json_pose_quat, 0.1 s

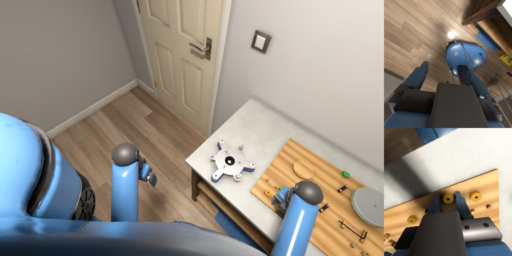R 351 -276 29, 0 0 -100, 59 80 0, 38. L 264 287 110, 0 0 -100, 0 -100 0, 94. Base. Camera 98 22 836, 53 17 -83, 31 -95 0
{"right": {"position": [0.351, -0.276, 0.029], "rotation": [0.002, 0.313, 0.950, 0.000], "gripper": 0.038}, "left": {"position": [0.264, 0.287, 0.110], "rotation": [0.001, -1.000, 0.000, 0.000], "gripper": 0.094}, "base": [0.000, 0.000, 0.000]}

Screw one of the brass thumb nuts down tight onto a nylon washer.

{"right": {"position": [0.351, -0.277, 0.024], "rotation": [0.003, 0.313, 0.950, 0.000], "gripper": 0.000}}
